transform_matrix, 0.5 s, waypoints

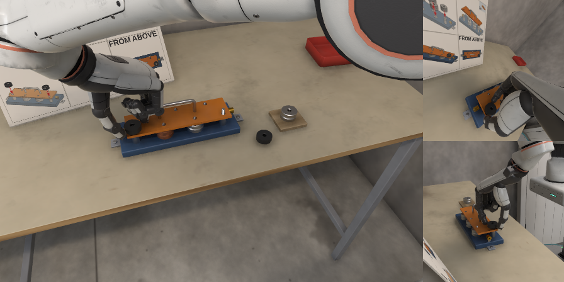R 641 341 72, 0 1 -100, 47 -88 0, 23, tips 22 36 176, 21 98 178, 9 62 105, -14 57 94, -30 56 84. Camera 139 359 507, 65 -25 -72, -36 -93 0
matrix: 0.883 0.469 0.002 0.641 0.469 -0.883 0.007 0.341 0.005 -0.005 -1.000 0.072; gripper: 0.023; thumb: 0.022 0.036 0.176; index: 0.021 0.098 0.178; middle: 0.009 0.062 0.105; ring: -0.014 0.057 0.094; little: -0.030 0.056 0.084

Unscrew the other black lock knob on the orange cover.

matrix: 0.968 0.249 -0.004 0.641 0.249 -0.968 0.008 0.341 -0.002 -0.008 -1.000 0.071; index: 0.021 0.097 0.178; middle: 0.009 0.061 0.105; ring: -0.014 0.057 0.093; little: -0.030 0.055 0.085
